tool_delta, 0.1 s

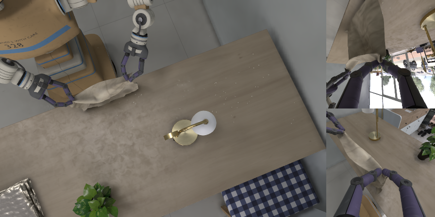R -360 922 193, 69 67 -27, -37 1 -93, 0, tips 0 -5 147, 0 11 147. L -132 932 283, -28 63 -72, 93 -1 -37, 0, tips 0 7 148, 0 -10 148. Camera 1937, 0 99 17, 100 0 0

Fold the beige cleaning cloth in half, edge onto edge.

R498527533500500500501t500505498i500492497 L500524533500502500500t500488495i500516493
